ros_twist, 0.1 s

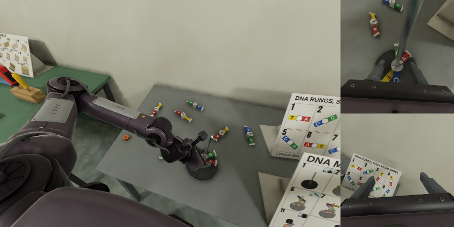R 509 -668 456, 91 36 -20, 41 -80 43, 110. L 416 22 76, 48 -44 -75, -68 -73 0, 60. Base. Head 26 47. Camera 126 32 620, 61 30 -73, 44 -90 0

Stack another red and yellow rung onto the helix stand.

right_twist: {linear: {x: 0.000, y: 0.000, z: 0.000}, angular: {x: 0.00, y: 0.00, z: 0.00}}
right_gripper: {position: 0.110}
left_twist: {linear: {x: -0.047, y: 0.038, z: 0.067}, angular: {x: 0.00, y: 0.00, z: 0.00}}
left_gripper: {position: 0.060}
cmd_vel: {linear: {x: 0.000, y: 0.000}, angular: {z: 0.00}}
head: {pan: 0.00, tilt: 0.00}
